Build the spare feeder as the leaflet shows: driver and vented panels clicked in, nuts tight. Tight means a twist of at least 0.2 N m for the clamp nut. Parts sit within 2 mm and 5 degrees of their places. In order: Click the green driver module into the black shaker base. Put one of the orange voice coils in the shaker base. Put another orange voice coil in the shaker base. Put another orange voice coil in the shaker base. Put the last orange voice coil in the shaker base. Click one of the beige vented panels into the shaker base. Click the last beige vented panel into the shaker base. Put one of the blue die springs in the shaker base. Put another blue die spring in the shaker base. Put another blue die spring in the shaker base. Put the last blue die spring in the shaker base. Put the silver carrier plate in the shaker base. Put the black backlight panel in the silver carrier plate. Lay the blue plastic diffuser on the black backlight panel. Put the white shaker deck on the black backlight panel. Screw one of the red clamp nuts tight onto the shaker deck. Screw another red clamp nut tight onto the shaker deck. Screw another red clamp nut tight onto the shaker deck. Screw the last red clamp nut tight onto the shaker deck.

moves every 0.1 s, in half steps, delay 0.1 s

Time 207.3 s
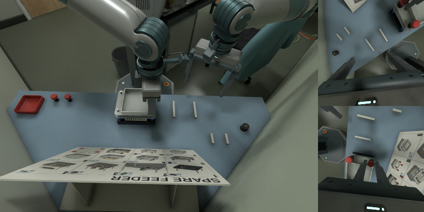C556 R495618329500600500512500401033e424520365 L544614350500600500412500548128e615553396

R497498501498358499500e487534487
R499498502498358499500
R498498503500358500500
R498498503500358500500
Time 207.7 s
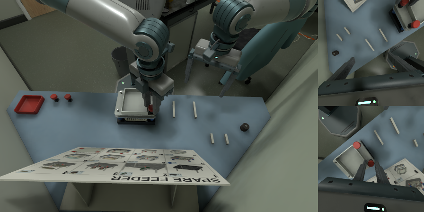C556 R495618328500600500578500438033e421525363 L544614350500600500412500548128e615553396

R497498501500358500500
R497498501500356500500
R499498502500356500500
R498498503500356500500
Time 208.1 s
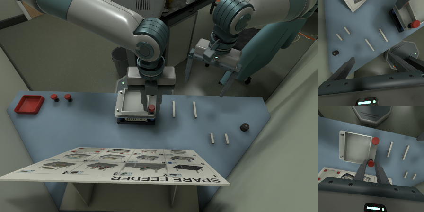C556 R495618328499600500599501513033e419531361 L544614350500600500412500548128e615553396

R498498503501358498500
R498498503501358498500e494526494
R499498502501358498500
R499498502498356499500
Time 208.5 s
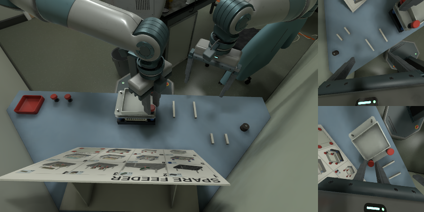C556 R495618329500600500559500581033e417535360 L544614350500600500412500548128e615553396

R499498502498356499500
R499498502498356499500
R496498502500358500500
R498498503500358500500
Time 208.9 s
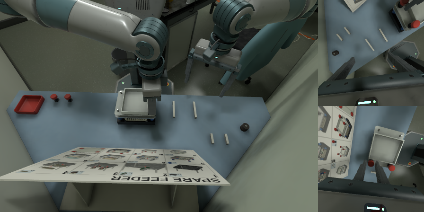C556 R495618328500600500483500598033e416539359 L544614350500600500412500548128e615553396

R498500503500358500500
R499498502500364500468
R499498502500404500500e506508499
R499498502500456500500
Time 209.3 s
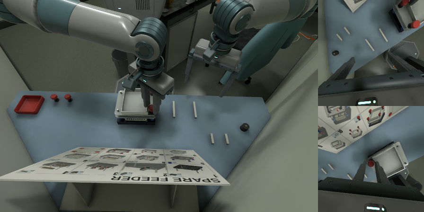C556 R495618329500600500418500557028e415542359 L544614350500600500412500548128e615553396

R499498502500526500500
R498498503500584500500
R498498503500620500500
R498498503500636500500
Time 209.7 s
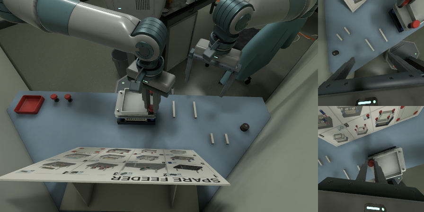C556 R495618328500600500416500555023e416542359 L544614350500600500412500548128e615553396

R498498503500642500500
R498498503500644500500
R499498502500644500500
R499498502500644500500e514478504
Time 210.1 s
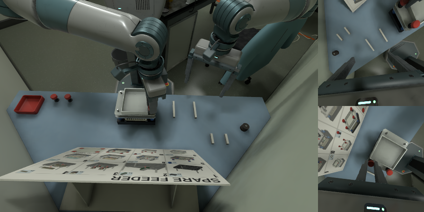C556 R495618328500600500479500598023e416539359 L544614350500600500412500548128e615553396

R499498502500644500500
R499498502500646500500
R499498502500646500500
R499498502500646500500
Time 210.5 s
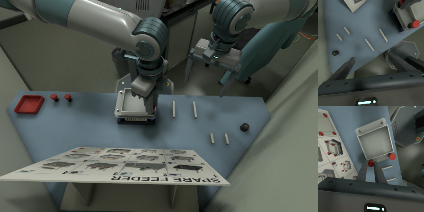C556 R495618328500600500556500583023e417535360 L544614350500600500412500548128e615553396

R499498502500644500500
R499498502500644500500e514476507
R499498502500644500500
R499498502500644500500
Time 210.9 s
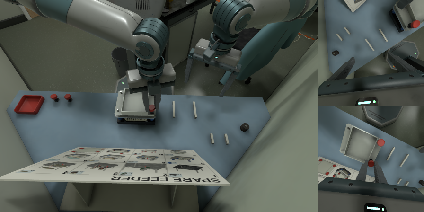C556 R495618329500600500599500516023e419531361 L544614350500600500412500548128e615553396

R499498502500644500500
R499498502500646500500
R499498502500646500500e523468513
R499498502500648500500
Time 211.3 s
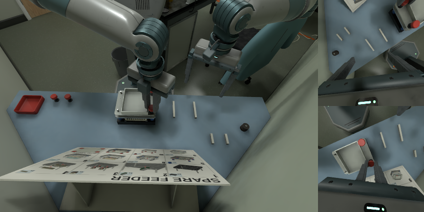C556 R495618328500600500580500440024e420527362 L544614350500600500412500548128e615553396

R498498503500648500500
R499496502500640500500
R496496502500602500500
R496496502
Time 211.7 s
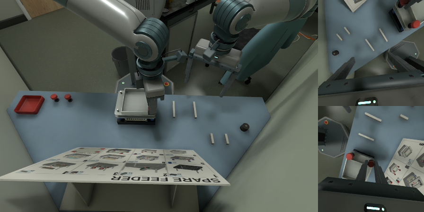C556 R496618329500600500512500401024e424520365 L544614350500600500412500548128e615554396

R496496502500526500500
hold
hold
hold
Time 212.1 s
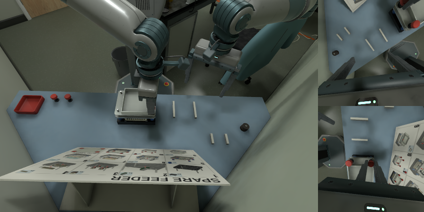C556 R495618328500600500487500401023e425518366 L544614350500600500412500548128e615554396

hold
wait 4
R499496502500500500510
R499496502500500500509
R498496503
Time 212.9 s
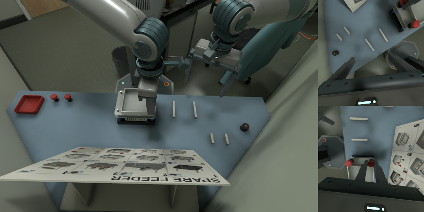C556 R495618328500600500486500401034e425518366 L544614350500600500412500548128e615554396

hold
R498490503
R499478502
R487462506500496500500
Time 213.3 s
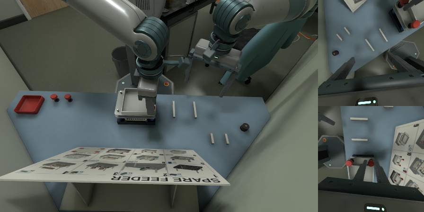C556 R495617328500600500487500401033e425518366 L544614350500600500412500548128e615554396

R469446511500488500500
R439446519500470500500
R406458529500442500500
R386480534500414500500
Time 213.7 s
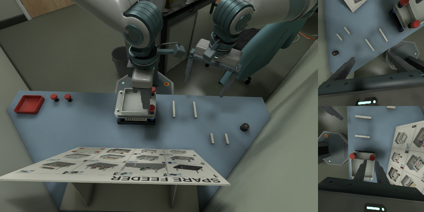C556 R490609330500600500496500400033e420514368 L544614350500600500412499548128e615554396

R379498537500392500500
R379510537502378501500
R381516538502372501500
R381520538502370501506
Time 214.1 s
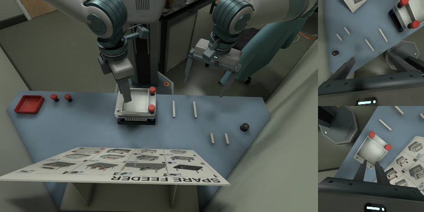C556 R470609335500600500553500415033e399513368 L544614350500600500412500548128e615554396

R381520538500370500500
R381520538500370500500e378538524
R379520537500370500500e381538531
R381520538500368500500e384538538
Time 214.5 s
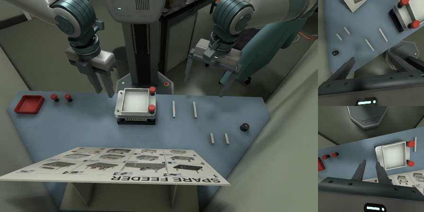C556 R451613341500600500596500473039e378519371 L544614350500600500412499548128e615554396

R382520537500368500500
R382522537502368501500
R382522537501370503500
R381524538499372502500e397540561
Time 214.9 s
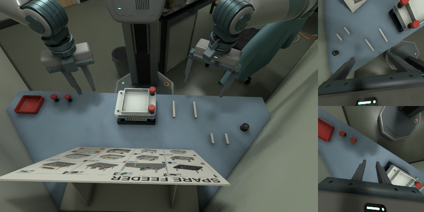C556 R432616347500600500589500545039e358525378 L544614350500600500412499548128e615554396

R378528539500376500500
R384538538500394500500
R396546534502420501500
R420550526502448501500
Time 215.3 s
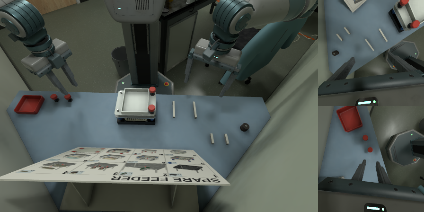C556 R413621352501600500543500590039e341532389 L544614350500600500412500548128e615554396

R448546516502472501500
R474536509499486502500
R489522505
R498512503
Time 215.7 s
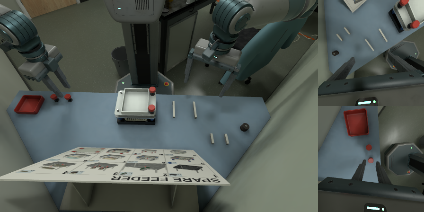C556 R404629355500600500526500596039e333539395 L544614350500600500412500548128e615554396

R498504503500500500500
hold
hold
hold
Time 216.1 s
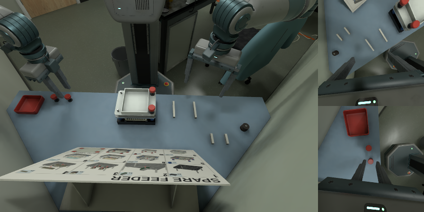C556 R404630355500600500526500597039e332539395 L544614350500600500412500548128e615554396

hold
hold
R502500501
hold
R503500502
R502500501
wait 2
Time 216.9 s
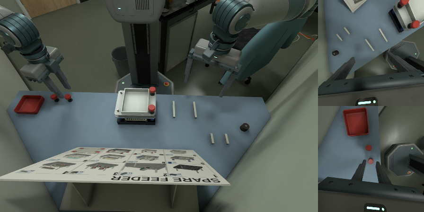C556 R404630355500600500526500597039e333540395 L544614350500600500412500548128e615554396

R502504501
R503512499
R503524499e512508486
R503534499
R502534501
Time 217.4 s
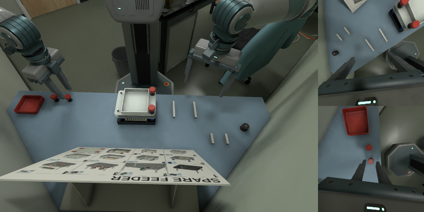C556 R405632354500600500526500597039e333540394 L544614350500600500412500548128e615554396

R501528503
R499518502
R499510502500500500462
hold
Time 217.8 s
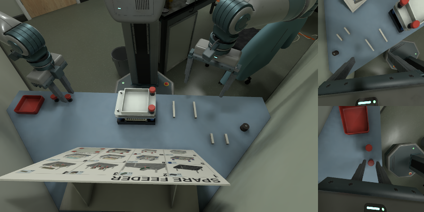C556 R405637354500600500526500597039e334542393 L544614350500600500412500548128e615553396

hold
hold
R501498503
R501486503
R503472502500498500500
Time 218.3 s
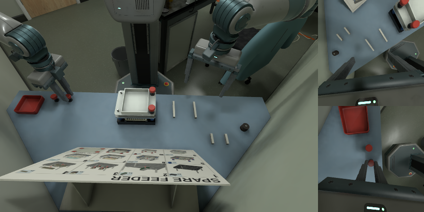C556 R405638354500600500526500597024e334543393 L544614350500600500412500548128e615553396

R519448501500484500500
R537430498500464500500
R565422496500432500500e544454467
R585426494500402500500e564458451
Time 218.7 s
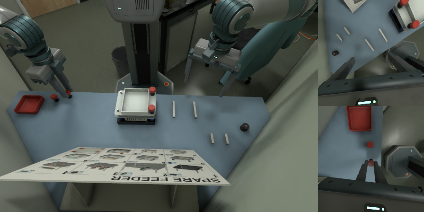C556 R408630354500600500515500599024e335540392 L544614350500600500412500548128e615553396

R601436493500382500500e574462443
R607446494500372500500e582472439
R610452494500368500500e583478440
R610456494500366500500e588484441
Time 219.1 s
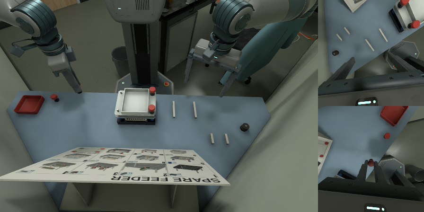C556 R424619353500600500452500588024e346533384 L544614350500600500412500548128e615554396

R611458492501366498500e591488443
R611460492501366498500e592492446
R613462493501368498500e595496448
R614468494498370499500e598502450
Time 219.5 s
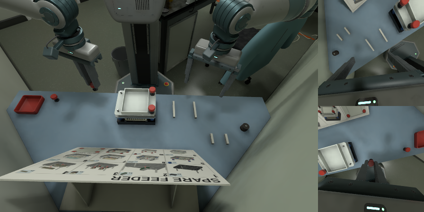C556 R442613351500600501405500531023e360530375 L544614350500600500412500548128e615554396

R611480495498388499500e599510453
R604494495498412499500e594510460
R577510496498446499500e572518468
R547522498498470499500e545520479
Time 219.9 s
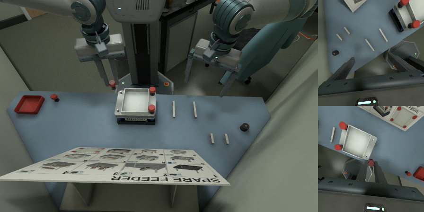C556 R460610350499600500404500471023e376530367 L544614350500600500412500548128e615554396

R522522500
R506514502
R502506501
R499502502
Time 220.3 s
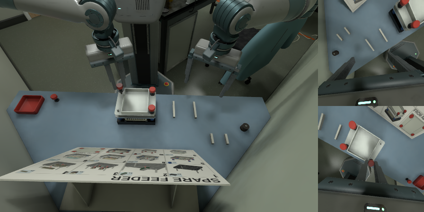C556 R465613350500600500407500463023e382533365 L544614350500600500412500548128e615554396

hold
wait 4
R496498502
hold
hold
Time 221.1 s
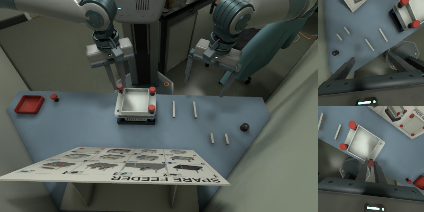C556 R465614350500600500407500463023e382533365 L544614350500600500412500548128e615554396

R495502504
R495504504
R495510504
R498514503
R498518503
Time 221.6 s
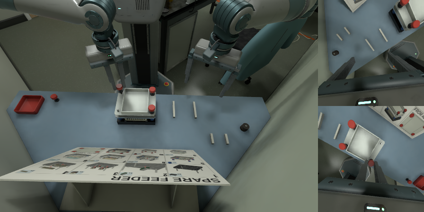C556 R464614350500600500407500463023e381533365 L544614350500600500412500548128e615554396

R498518503
R499514502
hold
R497506501
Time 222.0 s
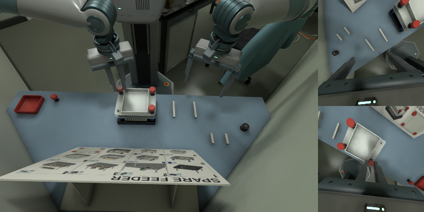C556 R464617350500600500407500463023e382535365 L544614350500600500412500548128e615554396

hold
hold
R497506501500546500500
R499506502500592500500e504490501
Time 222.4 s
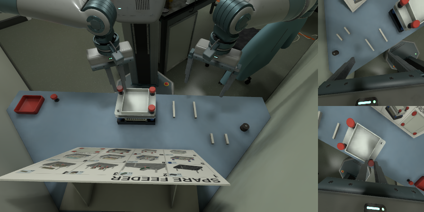C556 R464617350500600500407500464023e382535365 L544614350500600500412500548128e615554396

R499506502500628500500
R499506502500642500500
R497506501500646500500e508480503
R497506501500648500500
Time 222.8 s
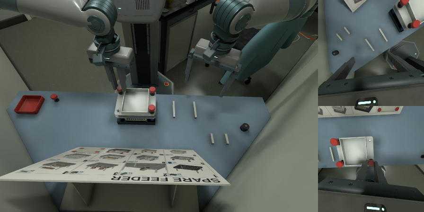C556 R464617350500600500405500530023e382533365 L544614350500600500412500548128e615554396

R497506501500648500500
R497506501500648500500e509478504
R496506499500648500500
R496506499500648500500
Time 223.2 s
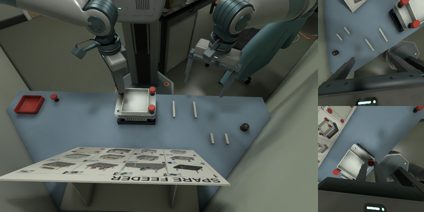C556 R465617350500600500457500590023e384528366 L544614350500600500412500548128e615554396

R494506501500648500500e511474505
R494506501500648500500
R494506501500648500500
R493506503500648500500e516468508
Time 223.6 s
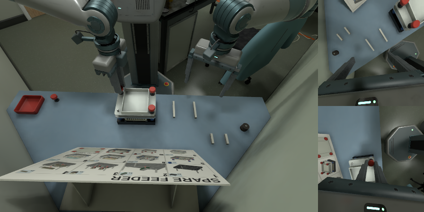C556 R465617350500600500537500593023e385524367 L544614350500600500412500548128e615553396

R495506504500648500500
R495506504500648500500
R495506504502648501500
R495506504502648501500e525464509
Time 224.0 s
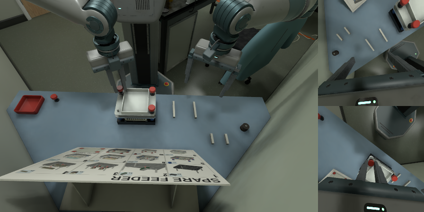C556 R465617349500600500593500536023e387518368 L544614350500600500412500548128e615554396

R495506504502648501500
R497506505502648501500
R497506505502648501500
R497506505502648501500e536458514
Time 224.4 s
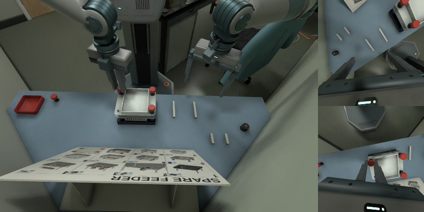C556 R464617349500600500590500455023e391511371 L544614350500600500412500548128e615553396

R497506505500648500500
R497506505500640500500
R497506505500602500500
hold
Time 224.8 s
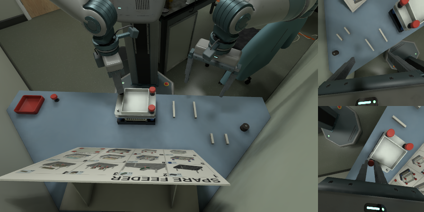C556 R464617350500600500531500405023e396503374 L544614350500600500412500548128e615553396

R498504503502524501500
hold
hold
hold
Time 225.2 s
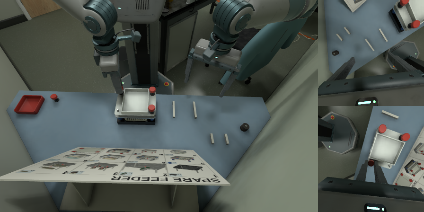C556 R464617350500600500515500401023e398501375 L544614350500600500412500548128e615553396

R498506503500492500510
R498506503500478500509
R499502502500442500500
R499498502500404500500
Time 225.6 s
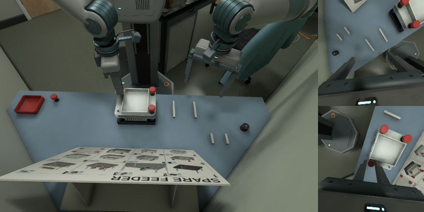C556 R464618350500600500521500402032e398502375 L544614350500600500412499548128e615553396

R498498503500376500500
R498498503500364500500
R499498502500360500500
R499498502500358500500e473546482
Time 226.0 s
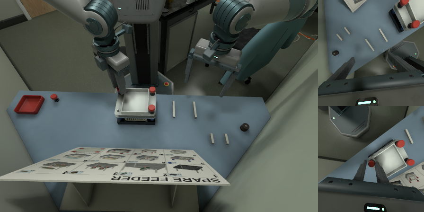C556 R464618350500600500578500437032e393508372 L544614350500600500412500548128e615553396

R497498501500356500500
R496500502500356500500
R499498502498356499500e480542487
R499500502501358498500
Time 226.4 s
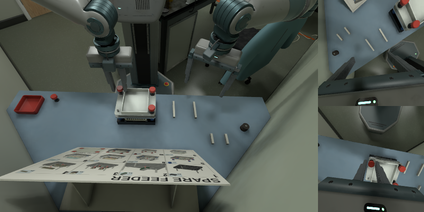C556 R464618350499600500599501512032e389515369 L544614350500600500412500548128e615553396

R499498502500358500500
R499500502500356500500e485538490
R499498502498356499500
R498498503500356500500
